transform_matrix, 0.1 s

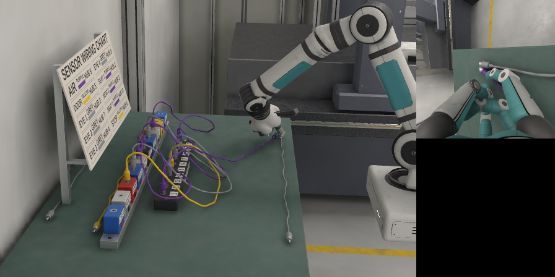R 445 -326 30, -27 -69 -67, 74 29 -60, 25, tips 0 23 110, 13 -5 147, -16 -18 81, -8 12 146, -23 -8 147. Base. Camera 475 1664 738, 9 -93 -35, -100 -10 2
matrix: -0.613 0.743 -0.268 0.445 0.659 0.295 -0.692 -0.326 -0.435 -0.601 -0.671 0.030; gripper: 0.025; thumb: 0.000 0.023 0.110; index: 0.013 -0.005 0.147; middle: -0.016 -0.018 0.081; ring: -0.008 0.012 0.146; little: -0.023 -0.008 0.147
base: 0.000 0.000 0.000

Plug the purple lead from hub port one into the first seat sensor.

matrix: -0.614 0.743 -0.267 0.444 0.658 0.295 -0.693 -0.329 -0.436 -0.601 -0.670 0.015; gripper: 0.026; thumb: 0.000 0.028 0.100; middle: -0.013 -0.017 0.093; little: -0.023 -0.008 0.146
